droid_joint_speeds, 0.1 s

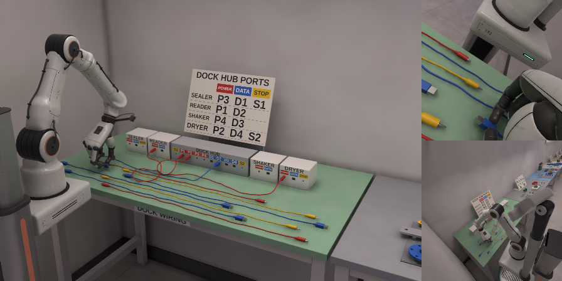R joints -1 25 112 -18 87 164, 441 12 15, 9 -2 -100, -97 23 -9, 0, tips 24 51 154, 26 80 156, 9 64 89, -14 61 79, -31 59 72. Torso joints 521. Base. Camera -1118 -1146 831, 87 36 -35, 38 -92 -1

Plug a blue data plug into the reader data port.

[0.09, 0.03, 0.04, 0.04, -0.13, 0.08, 1.00, 0.000, 0.000, 0.000, 0.000, 0.000, 0.000, 0.000, 0.000, 0.000, 0.000, 0.000, 0.000, 0.000, 0.000, 0.000, 0.000, 0.000, 0.000, 0.00]
